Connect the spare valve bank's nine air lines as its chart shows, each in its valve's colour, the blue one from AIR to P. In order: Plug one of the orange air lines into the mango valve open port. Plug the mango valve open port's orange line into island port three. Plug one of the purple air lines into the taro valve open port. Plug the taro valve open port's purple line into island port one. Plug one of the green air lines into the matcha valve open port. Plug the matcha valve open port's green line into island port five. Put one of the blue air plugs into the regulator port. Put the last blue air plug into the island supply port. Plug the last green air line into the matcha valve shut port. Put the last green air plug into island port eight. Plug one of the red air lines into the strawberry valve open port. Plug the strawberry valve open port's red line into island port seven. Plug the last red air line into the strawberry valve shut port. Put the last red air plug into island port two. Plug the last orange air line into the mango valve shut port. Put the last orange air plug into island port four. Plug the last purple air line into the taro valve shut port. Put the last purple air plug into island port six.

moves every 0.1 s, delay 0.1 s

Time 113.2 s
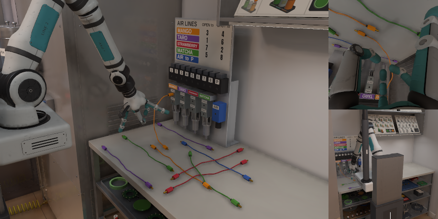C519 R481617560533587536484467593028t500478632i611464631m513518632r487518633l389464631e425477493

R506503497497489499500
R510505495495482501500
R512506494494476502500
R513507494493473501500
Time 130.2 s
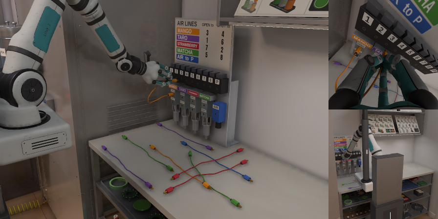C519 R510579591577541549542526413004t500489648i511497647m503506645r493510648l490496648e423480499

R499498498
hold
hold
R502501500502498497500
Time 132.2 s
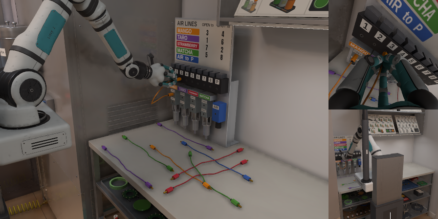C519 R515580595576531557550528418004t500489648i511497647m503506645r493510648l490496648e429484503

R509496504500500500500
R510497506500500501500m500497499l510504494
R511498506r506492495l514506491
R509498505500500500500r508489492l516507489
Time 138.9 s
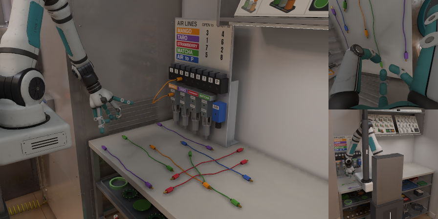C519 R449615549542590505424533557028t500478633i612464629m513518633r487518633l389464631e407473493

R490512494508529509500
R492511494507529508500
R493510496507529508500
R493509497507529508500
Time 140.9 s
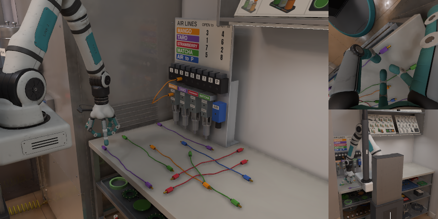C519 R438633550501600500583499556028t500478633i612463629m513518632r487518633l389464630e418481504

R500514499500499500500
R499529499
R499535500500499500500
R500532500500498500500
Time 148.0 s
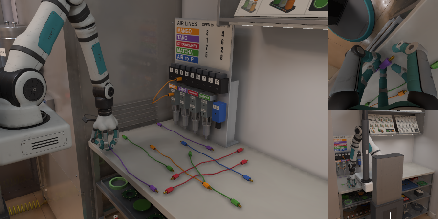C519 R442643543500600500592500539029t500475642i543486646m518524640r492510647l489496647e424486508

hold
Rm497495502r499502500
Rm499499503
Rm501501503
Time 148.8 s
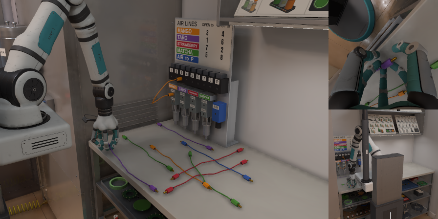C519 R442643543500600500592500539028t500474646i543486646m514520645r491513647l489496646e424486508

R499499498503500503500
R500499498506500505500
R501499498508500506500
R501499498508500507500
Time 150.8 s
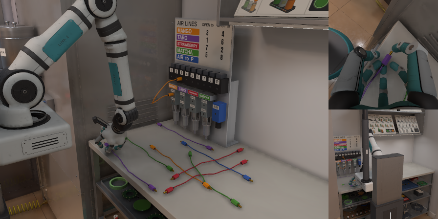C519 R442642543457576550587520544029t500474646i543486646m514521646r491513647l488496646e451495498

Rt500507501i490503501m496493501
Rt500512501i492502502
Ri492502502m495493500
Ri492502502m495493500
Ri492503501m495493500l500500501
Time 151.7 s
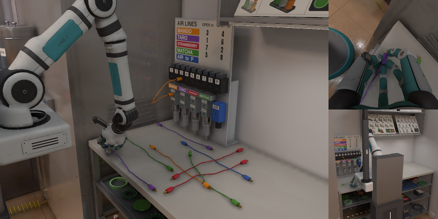C519 R442642543457576550587520544013t500486647i526491650m508511649r491513647l486495648e451495498

Rt500501499i488504497l508505494
Ri488504496l509505494
hold
hold
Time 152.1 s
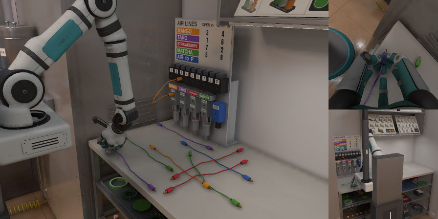C519 R442642543457576550587520544013t500486646i515495648m508510650r491513647l487496647e451495498

Rt500506501i488504495m497497497r505493499l510502496
Rm496496497r505492498l511502496
Rt500507500m496496496r505492498
Rt500509497i493501497m496495496r506490496l510503496
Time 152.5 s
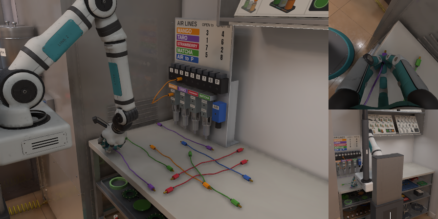C519 R442642543457576550587520544010t500488648i510497647m508511650r492511648l488496647e451495498

Rt500512495r507489495l510504495
Rt500514492
Rt500515490r506489494
hold
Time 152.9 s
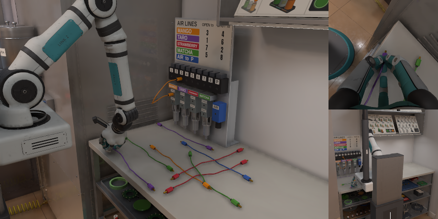C519 R442642543457576550587520544009t500490649i511498648m508511649r493512649l489498648e451495498

hold
Rt500498501
hold
Rl509504496
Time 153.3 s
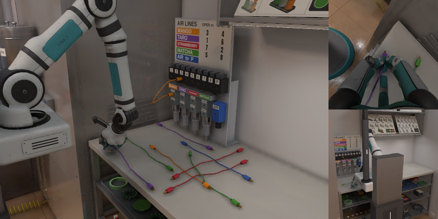C519 R442642543457576550587520544007t500493646i511499647m508512649r493511649l490497648e451495498

Rr505491495l509505496
R502497498499501499500t500502499l509506495
R510490496498504497500t500502499
R519481494496507495500t500501499
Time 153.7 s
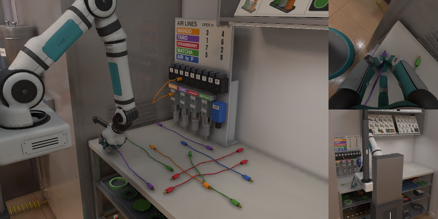C519 R443642542458576549588520544006t500491647i510497648m507510649r494509649l491497648e451495498

R528472493495510493500i495501498l509503495
R534466491494513491500
R536465491495515490500i495502497m497497497l509504495
R535465491496515490500
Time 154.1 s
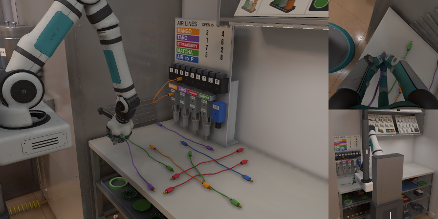C519 R455631540474583549595513529005t500490647i509497648m507509648r495509648l491498648e442484489

R535466491497515491500m497498497
R535466491498516491500
R535467491498516491500
R535467491499516492500
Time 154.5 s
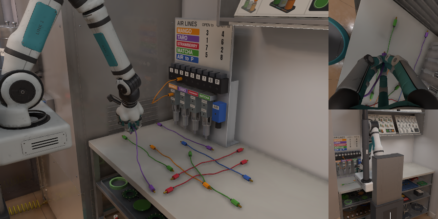C519 R471616536497587548600500505005t500490647i509497647m506508647r495509648l490498648e429474478

R535467492500517492500
R535467492501517492500
R534467491502516492500
R534467491503516492500
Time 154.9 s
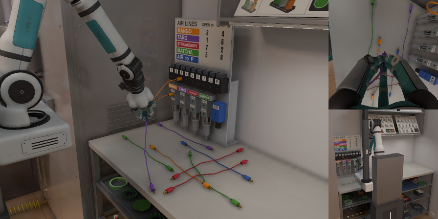C519 R487602533520586546597488480005t500490647i509497647m506509646r495509648l490498648e419470471

R535467491503517492500t500503499
R535468492504517492500t500502499m497497497
R534468492505516492500
R533469492504515492500t500503499
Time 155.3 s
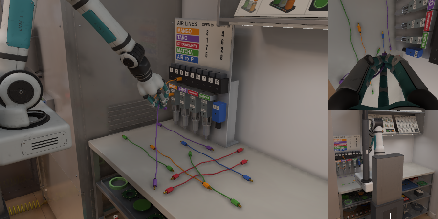C519 R503588529541581543587479456004t500490647i509497647m506509646r495509648l491498648e412468467

R529472492503514491500t500504498m497497497
R524477494503512491500t500503499
R515484498502508493500
R507492499501505495500m497497497
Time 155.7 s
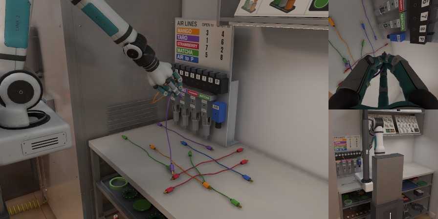C519 R517576526558572537573472438004t500491647i509497647m506509645r495509648l491498648e410467466

R504496498500503497500t500504498
R503496497500503497500t500502499
R504496497499503497500t500503498
R504495497499503498500t500504497m497498497
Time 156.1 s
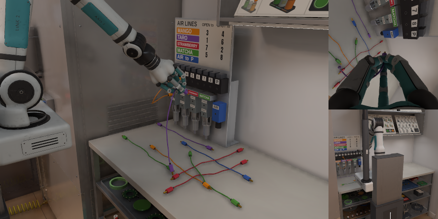C519 R520573526565568534568469433004t500491648i509497647m506509645r495509648l491498648e409467466

R504495498500503498500
R504495498500503498500
R504495498500503497500t500501500
R508491498502504496500t500502500m497497497l509503495
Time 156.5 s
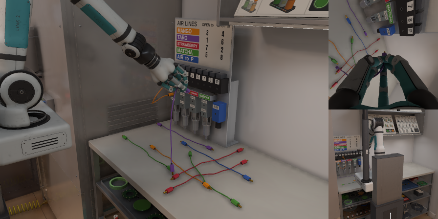C519 R522571525568566531564466431004t500491647i509497647m506509644r495509648l491499648e409467466

R517483497505508494500t500503500
R522481500508511493500t500503499m497497497
R514490511511511495500t500502499
R500504523512509497500t500502498i494502497m497497497
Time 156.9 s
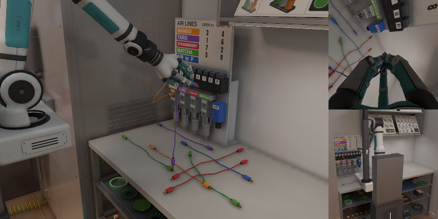C519 R529565525577558527553467422004t500491648i510497647m506509644r495509648l492498648e410468467

R487516532511505499500
R478524536510502501500
R475527536510501501500t500502499m497497497
R474527535511501501500t500502499
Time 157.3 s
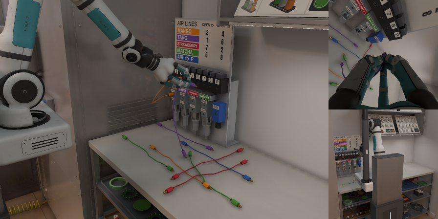C519 R525571538580553529545480413004t500490647i509497647m506509643r495509648l491499648e416469473

R475527535511500501500
R475527536511499501500
R475527536512499502500
R476527535513498502500l509502495
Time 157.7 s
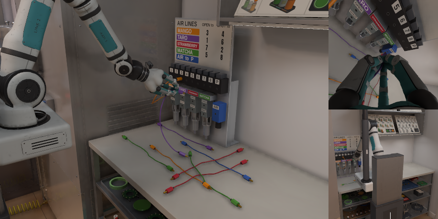C519 R514583555579548537545495411004t500490648i509497647m506508643r495509648l491499648e421473485

R476527535514498501500
R478527536514498501500t500504498
R486526538515498502500t500506497l509503495
R498521538514499501500t500507497
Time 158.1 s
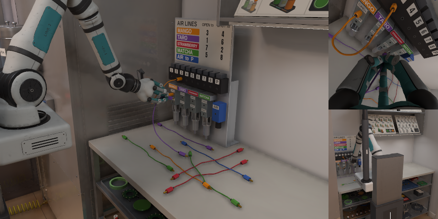C519 R503597574577541549547516413004t500491647i510496648m506508643r495508648l492498648e428484504

R513512532510500499500t500507496l510503496
R522504524507501498500t500507496m497497497
R523500515505502498500
R516498509
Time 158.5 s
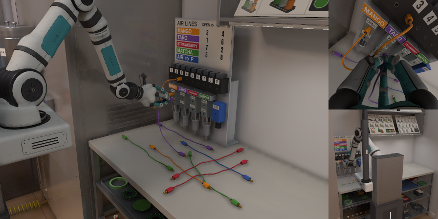C519 R508602587578533553546527416003t500492647i510497648m506509643r495509648l492499649e432492512

R507498504501500499500
Rt500499500
Rm497497496
hold
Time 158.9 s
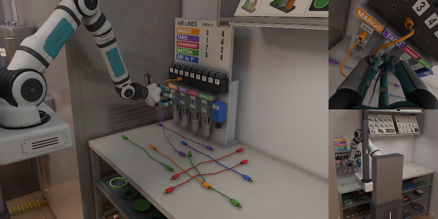C519 R512602590579531553546529416004t500492647i510497648m506509643r495509648l492499649e434494513

hold
Rl509504495
Rt500502499l510503495
hold
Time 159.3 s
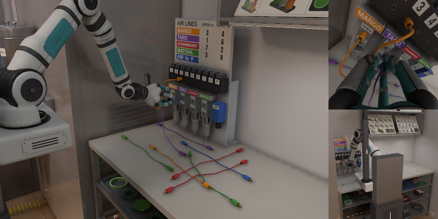C519 R512602590579531553546529416005t500490647i510496648m506509642r495508648l492498649e434494513

hold
hold
hold
hold
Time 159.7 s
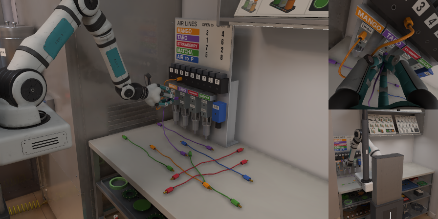C519 R512602590579531553546528416005t500489648i510497648m506509642r494508648l492498650e434494513

R501501498502497497500
R502503498505494494500
R503505498506493492500t500503499
R502504499506493492500
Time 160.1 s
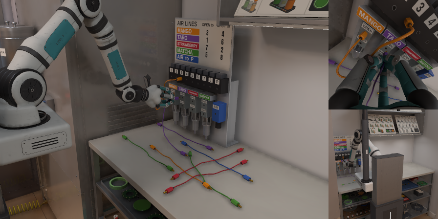C519 R512603590578526558551529419005t500489648i510497648m506509642r495509648l492497650e436496514

hold
hold
hold
hold
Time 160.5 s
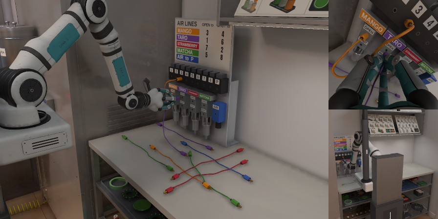C519 R513604590575517563558529424006t500489648i510497648m506509642r495509648l492497650e440500516

hold
R503499500499500502500
R505499502498501503500
R504498502498501502500
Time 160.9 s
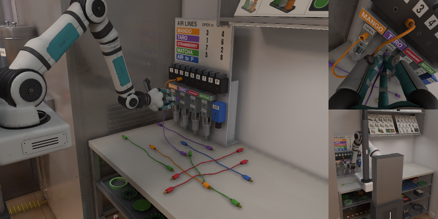C519 R514604591575519563557529423006t500489648i510497648m506509642r495509648l492497650e440500515

R503498502
R503498501
R504499501
R505499501
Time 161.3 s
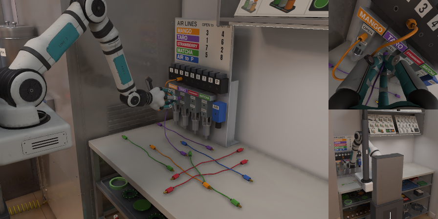C519 R515604592575521562556529422006t500489648i510497648m506509642r495509648l492497650e440500515

R505499502
hold
hold
R502499500
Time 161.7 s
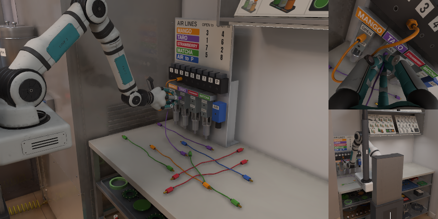C519 R516604593575521562556529422005t500489648i510497648m506509641r494508648l492498650e440500515

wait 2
R504499501
R506499503500500501500
R508499504
R508498504500499501500
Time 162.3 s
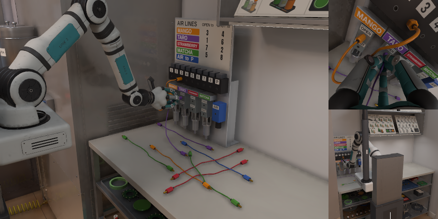C519 R517604593575522562556529422005t500489648i510497648m506509641r494508648l492498650e441501515

R510498505
R511498506
hold
hold
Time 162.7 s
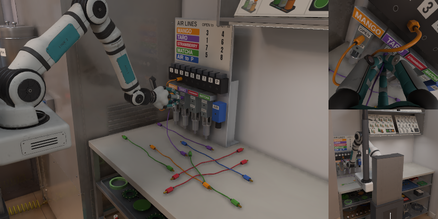C519 R519603594574523563557529423005t500489648i510497647m505509641r493508648l491498650e442501515

R504499501
R501499499
R499499497
R497499496
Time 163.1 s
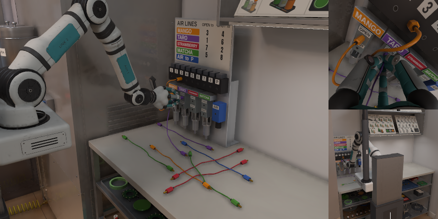C519 R519603594574522563557529423005t500489648i510497647m506509641r493508648l491498650e441501515

R497498496
hold
hold
R499499498
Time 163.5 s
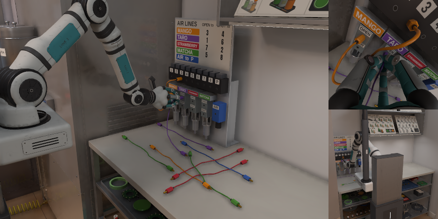C519 R518603594574522563556529423006t500489648i510497648m506509641r494509648l492497650e441500515

hold
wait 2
R499499498
hold
hold
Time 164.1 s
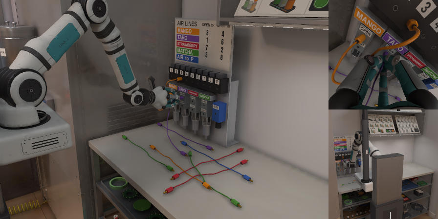C519 R518603593574522563556529423006t500489648i510497648m506509641r494509648l492497650e441500515

hold
Rt500489499i508497501m508510504r495507501l492498502
Rm507509503
Rt500489499i508497501m507509503r495506501l492498501
Rt500486499i508497500m507509502r495507500l492497501
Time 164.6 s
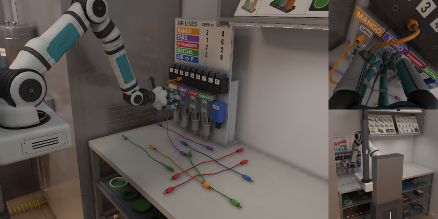C519 R517604593574522563556529423024t500479647i517495648m512517644r490514649l485496651e441500515

Rt500485500i508497500m507510502r495507500l492497501
Ri508498500m507510502r495507500l492497500
Ri508498499m505507501r495507499l492497500
Ri508498499r495507499l492497500
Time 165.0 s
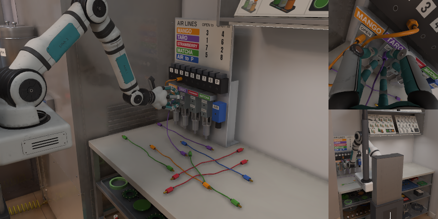C519 R517603593574522563556529423047t500464647i525492648m519527646r485521649l478493651e441500515

Ri508497499r495506499l492498499
Ri507497499r495506499l492498499
Rr497504499l492498499
Rl492497498
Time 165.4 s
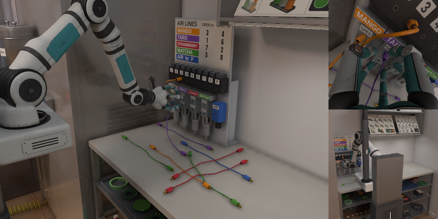C519 R517603593574522563556529423056t500464647i533489646m521529647r480528647l469490650e441500515

R499498498l495498498
R495497494l499499497
R490496490l501500498
R487495488
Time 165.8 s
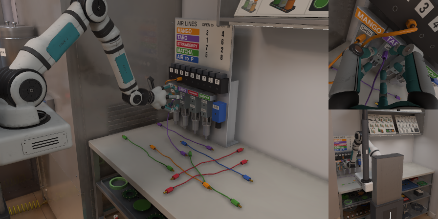C519 R516603592574523563556529423057t500464647i535488646m521529647r479530647l464488648e440499514

R485495487
R479496483
R473498478
R469499476
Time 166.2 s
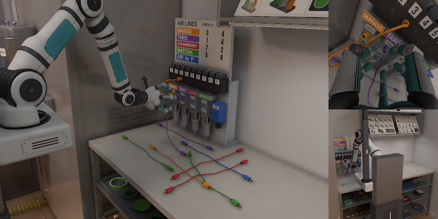C519 R508602586574523563556530423057t500464647i535488646m521529647r478530647l465488647e437495512

R468499477
R469499477
R470500477
R475499480
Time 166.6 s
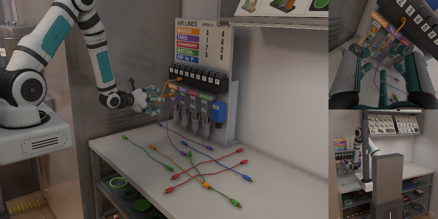C519 R494602576574523563556530423057t500464647i535488646m521529647r478530647l465488647e432491511

R481499485
R490499491
hold
R499499499
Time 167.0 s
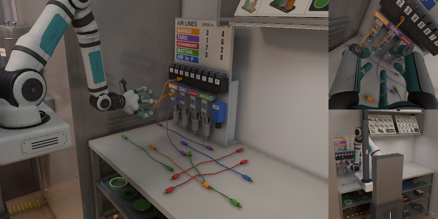C519 R487602571574522563556530423057t500464647i535488646m521529647r478530647l465488647e428489510

hold
R500499498499500500500t500494498i532490504m504505498r497504498l468490504
R501502492493499498500t500498494i578475483m501502494r499502494l422475482
R502504486487498496500t500503490m499498490r501498490
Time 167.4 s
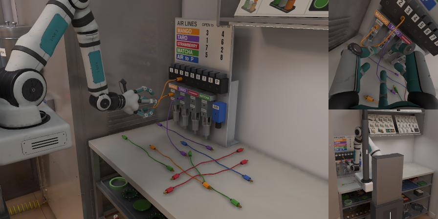C519 R487602570574523563557528422062t500461646i553483651m523531645r477531645l447483651e428489510

R503507479480496494500t500508488m496494488r504494488l457486478
R504509473474495492500t500509492m495493492r505493492
R504511470471493492500t500508496m494492496r506492496
R504511470471492493500m494492499r506492499
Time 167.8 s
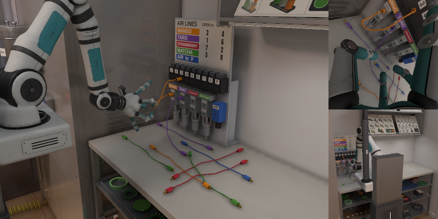C519 R489606561574536558563495423045t500470633i612464630m518525633r482525633l388464630e429486505

R504511470471491493500t500503500m497496500r503496500
R505511470471490494500t500503500m498497500r502497500
R505512469472489495500t500498501m499499500r501499500
R505512469472488495500t500502497i498501502m496495497r504495497l502501502
